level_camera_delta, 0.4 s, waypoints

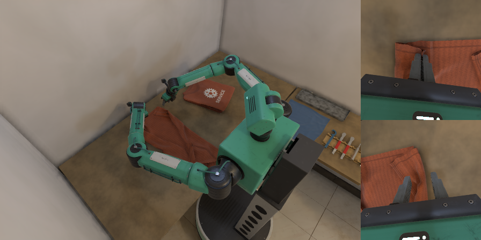R -138 1144 1074, -32 93 15, 64 10 76, 39. L -319 1198 937, -16 97 19, 78 1 62, 3. Base. Camera 1242, -3 78 62, 100 3 0

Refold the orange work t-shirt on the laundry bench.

R500500500 L495498508502495505499
